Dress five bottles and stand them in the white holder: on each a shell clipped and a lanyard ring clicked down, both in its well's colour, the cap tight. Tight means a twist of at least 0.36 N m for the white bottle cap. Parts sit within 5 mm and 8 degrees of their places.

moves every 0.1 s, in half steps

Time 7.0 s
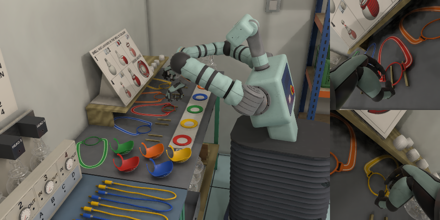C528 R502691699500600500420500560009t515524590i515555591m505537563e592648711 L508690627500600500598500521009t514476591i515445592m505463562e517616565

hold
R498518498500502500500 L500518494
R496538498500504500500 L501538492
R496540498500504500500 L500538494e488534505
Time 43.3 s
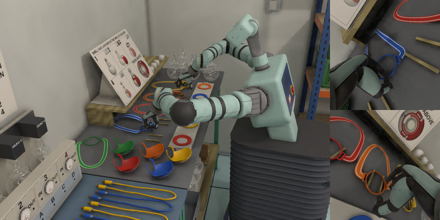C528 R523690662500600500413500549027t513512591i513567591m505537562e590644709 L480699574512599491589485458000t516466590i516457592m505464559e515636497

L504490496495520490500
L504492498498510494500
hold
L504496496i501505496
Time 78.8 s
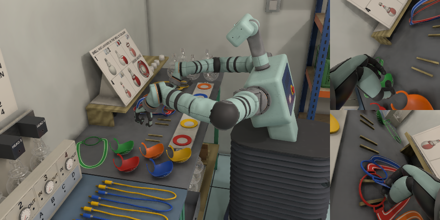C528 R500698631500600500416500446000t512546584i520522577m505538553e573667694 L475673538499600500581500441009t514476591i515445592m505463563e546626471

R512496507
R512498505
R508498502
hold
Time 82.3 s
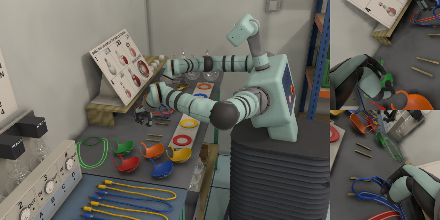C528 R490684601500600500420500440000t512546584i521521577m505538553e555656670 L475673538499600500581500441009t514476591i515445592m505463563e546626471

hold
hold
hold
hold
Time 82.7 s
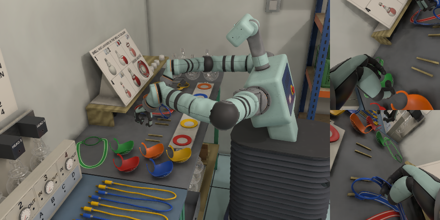C528 R490684601500600500420500440000t512546584i521521577m505538553e555656670 L475673538499600500581500441009t514476591i515445592m505463563e546626471

R500482498
R498470494
R501468492
R499468490
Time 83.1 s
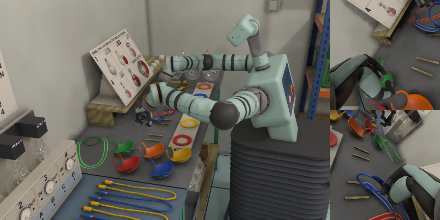C528 R489679600500600500420500440000t512546584i521521577m505538553e554653669 L475673538499600500581500441009t514476591i515445592m505463563e546626471

R493476480
R490486467
R489494459
R489496455
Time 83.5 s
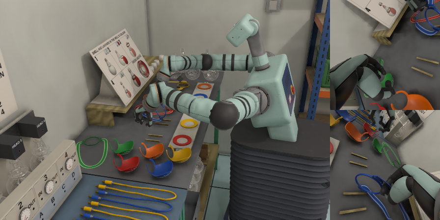C528 R486677592500600500420500440000t512546584i521521577m505538553e552650662 L475673538499600500581500441009t514476591i515445592m505463563e545626471

R487496455t504499499i498507507
R487496455t505502497i499505505
R487496453t505504495i499503504
R487496455t506506493i499502503
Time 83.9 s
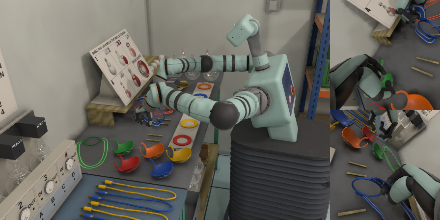C528 R483677581500600500420500440000t512547584i521521576m505538553e550648650 L475673538499600500581500441009t514476591i515445592m505463563e545626471

R489498459t506508492i499501502
R492502467t507510490i500499501
R499510488t507509491
R506518506t506507493i500501503
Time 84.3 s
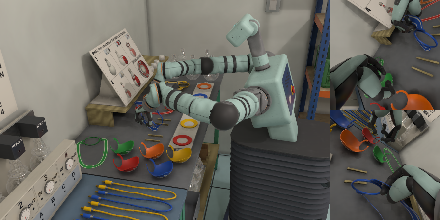C528 R481678576500600500420500440000t513548583i521520576m505538553e549648642 L475673538499600500581500441009t514476591i515445592m505463563e545626471

R509520517t505504496i499503505m500500499
R511522517t504501498i498506506m500501498
R509522519t504497500i498508507
R509518521t504496501i498509508m500500499
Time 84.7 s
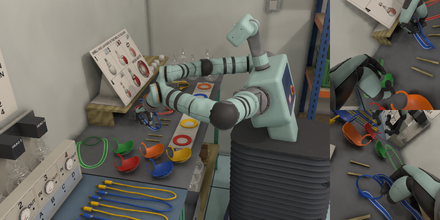C528 R482684580500600500420500440000t512547584i521521576m505539551e550652647 L475673538499600500581500441009t514476591i515445592m505463563e545626471

R511514521m500499501
R511510523
R510506525t505500498i498506507
R510504527t504498500i497508509
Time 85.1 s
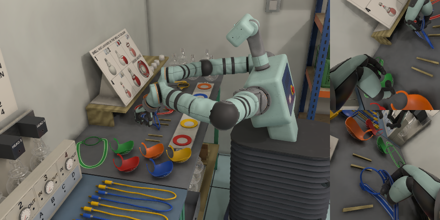C528 R484687584499600500420499440000t512546584i521521577m505538552e551655653 L475673538499600500581500441009t514476591i515445592m505463563e545626471

R512504527i498508508
R510504525t505500498i499506507
R507502514t505503496i499504505
Rt506505494i499502504
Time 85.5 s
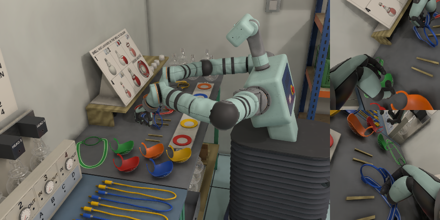C528 R485688589499600500420499440000t512547584i521521576m505538552e552657658 L475673538499600500581500441009t514476591i515445592m505463563e545626471

Rt506507492i499501502
Rt507509491i500500501
Rt507510491i500500501
Rt506509491
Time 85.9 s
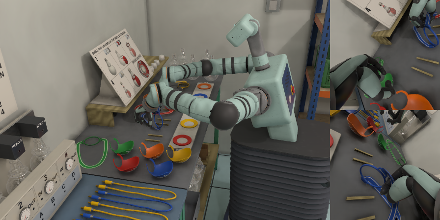C528 R485688589500600500420500440000t513548583i521520576m505538552e552657658 L475673538499600500581500441009t514476591i515445592m505463563e546626471

hold
hold
hold
hold
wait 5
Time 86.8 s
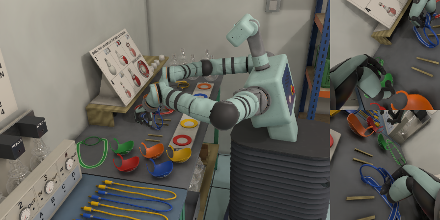C528 R485688589500600500420500440000t513549583i521520576m505538552e552657658 L475673538499600500581500441009t514476591i515445592m505463563e545626471

hold
hold
hold
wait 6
R496476498506496504500
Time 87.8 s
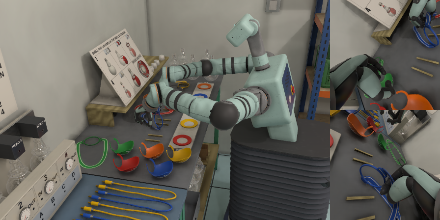C528 R485688589500600500420500440000t512549583i521520576m505538552e552657658 L475673538499600500581500441009t514476591i515445592m505463563e545626471

R490456495511492511500
R490450493513490513500
R490450495515490513500
R488450495515490513500
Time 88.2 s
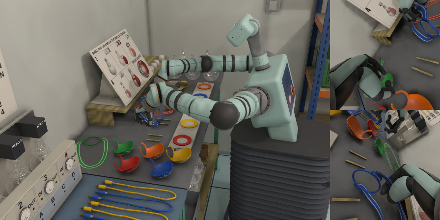C528 R481677588490599511425499434000t512549583i521520576m505538552e550650654 L475673538499600500581500441009t514476591i515445592m505463563e546626471

R488452493513490513500
R486454493513490511500
R482456495511488511500
R478458497507486510500
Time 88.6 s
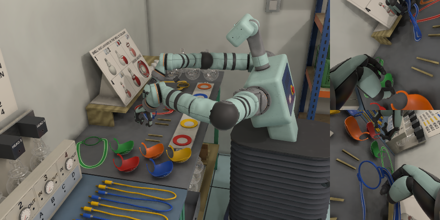C528 R477668586480596518431500427000t512549583i521520576m505538552e550643648 L475673538499600500581500441009t514476591i515445592m505463563e545626471

R476458498505486508500
R474460496505486508500
R472460496505484508500
R474462494505484508500
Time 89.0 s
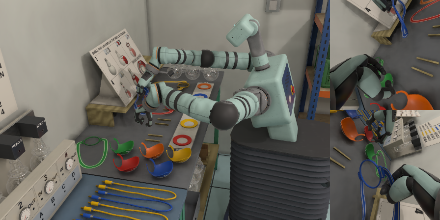C528 R470661585474595520439500421000t512549583i521520576m505538552e550638640 L475673538499600500581500441009t514476591i515445592m505463563e545626471

R484474497506490506500
hold
hold
hold
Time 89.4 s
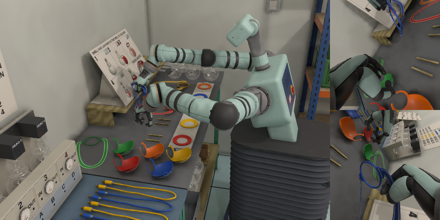C528 R468658585471593521443500418000t512549583i521520576m505538552e551636635 L475673538499600500581500441009t514476591i515445592m505463563e545626471

hold
hold
R508496502
hold
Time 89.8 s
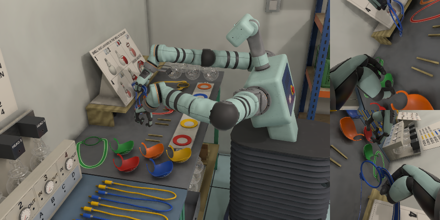C528 R468658585470593521443500418000t512549583i521520576m505538552e551636636 L475673538499600500581500441009t514476591i515445592m505463563e545626471

hold
hold
hold
hold
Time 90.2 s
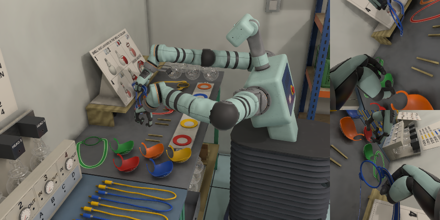C528 R468658585471593521443500418000t512549583i521520576m505538552e551636636 L475673538499600500581500441009t514476591i515445592m505463563e545626471

hold
hold
hold
hold
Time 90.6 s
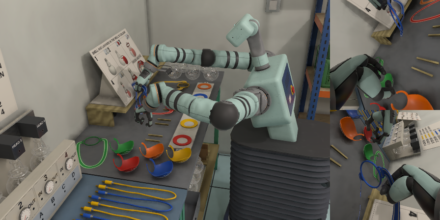C528 R468658585471593521443500418000t512549583i521520576m505538552e551636636 L475673538499600500581500441009t514476591i515445592m505463563e545626471

hold
hold
hold
hold
hold
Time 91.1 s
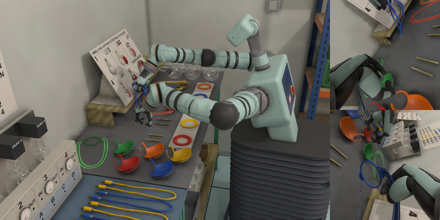C528 R468658585471593521443500418000t512549583i521520576m505538552e551636636 L475673538499600500581500441009t514476591i515445592m505463563e545626471

hold
hold
hold
hold
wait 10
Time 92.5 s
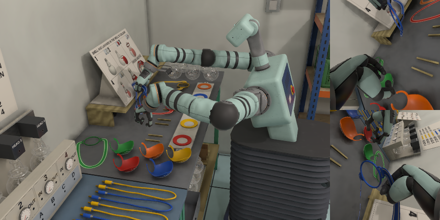C528 R468658585471593521443500418000t512549583i521520576m505538552e551636636 L475673538499600500581500441009t514476591i515445592m505463563e545626471

hold
hold
hold
hold
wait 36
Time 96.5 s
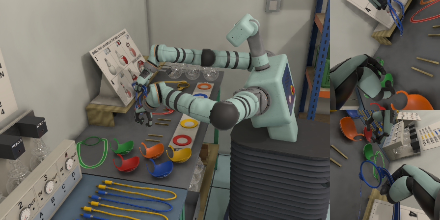C528 R468658585471593521443500418000t512549583i521520576m505538552e551636636 L475673538499600500581500441009t514476591i515445592m505463563e545626471

hold
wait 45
R518500503500488502500
R530504504500476502500
R532506504498474500500
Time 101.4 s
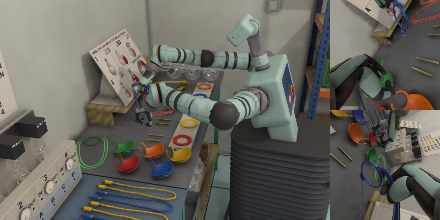C528 R471658585468593518450500413000t512549583i521520576m505538552e550638641 L475673538499600500581500441009t514476591i515445592m505463563e545626471

R532506504498474498500
R532508504500472498500
R530510502500472500500
R524512502500474498500
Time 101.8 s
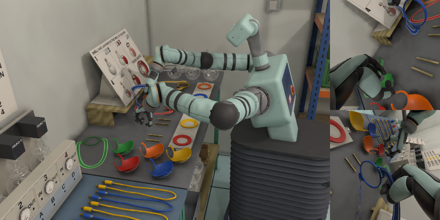C528 R477661585465593510471500404000t512549583i521520576m505538552e550643648 L475673538499600500581500441009t514476591i515445592m505463563e546626471

R522516501500474496500
R520518499498472498500
R518518499498472498500
R518518499500474496500
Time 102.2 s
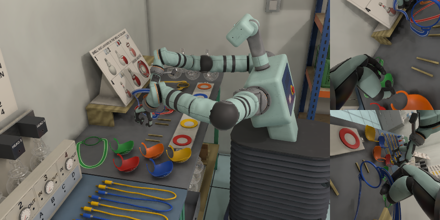C528 R481666585466594502492499400000t512549583i521520576m505538552e550648649 L475673538499600500581500441009t514476591i515445592m505463563e545626471

R518518499500474498500
R518518499500474498500
R516516501500476498500
R512508501500486498500
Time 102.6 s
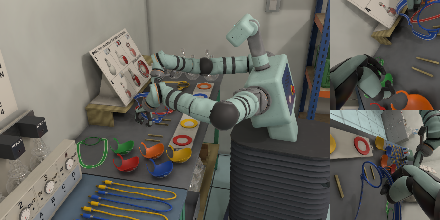C528 R484670584467594496510500401000t512549583i521520576m505538552e550652648 L475673538499600500581500441009t514476591i515445592m505463563e545626471

hold
hold
R504498500500500500500
hold
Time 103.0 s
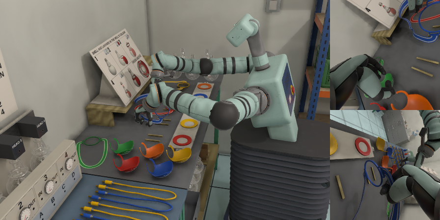C528 R484671584468595496511500401000t512549583i521520576m505538552e550652648 L475673538499600500581500441009t514476591i515445592m505463563e546626471

R502496502
hold
hold
hold
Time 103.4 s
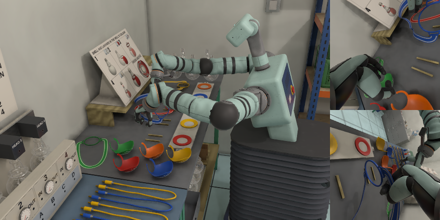C528 R484670584468595496511500401000t512549583i521520576m505538552e550652647 L475673538499600500581500441009t514476591i515445592m505463563e545626471

hold
hold
hold
hold
hold
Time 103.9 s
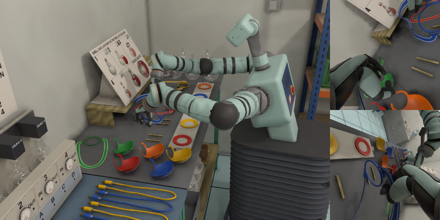C528 R484670584468595496511500401000t512549583i521520576m505538552e550652647 L475673538499600500581500441009t514476591i515445592m505463563e545626471

hold
hold
hold
hold
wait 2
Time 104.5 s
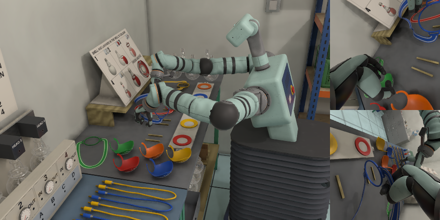C528 R484670584468595496511500401000t512549583i521520576m505538552e550652647 L475673538499600500581500441009t514476591i515445592m505463563e545626471

hold
hold
hold
hold
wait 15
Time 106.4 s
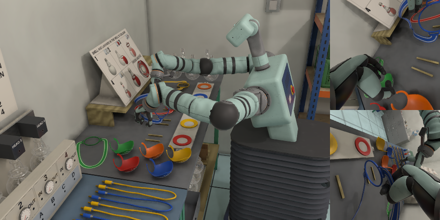C528 R484670584468595496511500401000t512549583i521520576m505538552e550652647 L475673538499600500581500441009t514476591i515445592m505463563e545626471

hold
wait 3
R503510508498502500500
R503522514496504498500
R501526516494504498500
